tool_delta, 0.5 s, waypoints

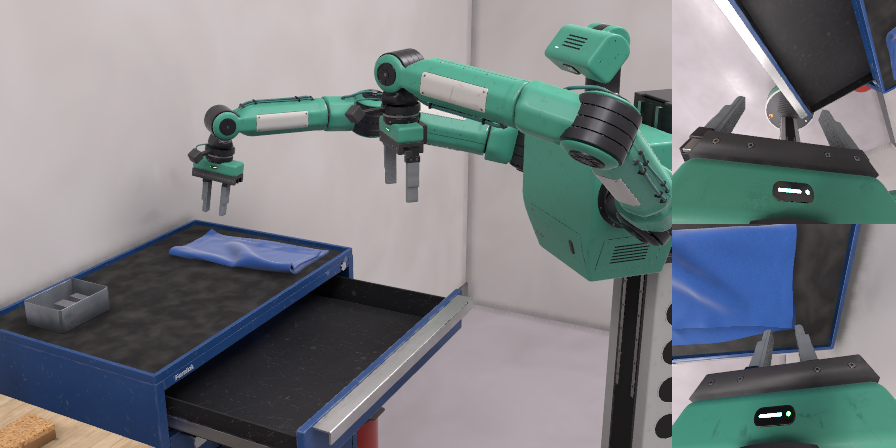R -305 662 2035, -16 99 -1, -93 -15 35, 33. L 105 477 1569, 0 100 0, -25 0 97, 110. Camera 1702, -1 33 94, 100 3 0

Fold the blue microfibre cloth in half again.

R516377471511498433503 L501501500
